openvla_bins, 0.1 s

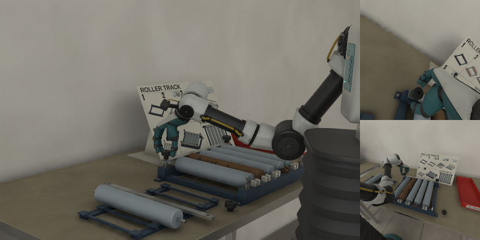R -45 99 1751, -6 98 19, -65 -18 74, 47, tips 15 15 124, 24 78 125, 7 77 125, -10 40 66, -21 39 59. Base. Camera 532, 5 -98 -19

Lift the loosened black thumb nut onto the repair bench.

128 128 128 127 156 134 126 128 128 128 128 128 128 128 128 128 128 128 128 128 128 128 128 128 128
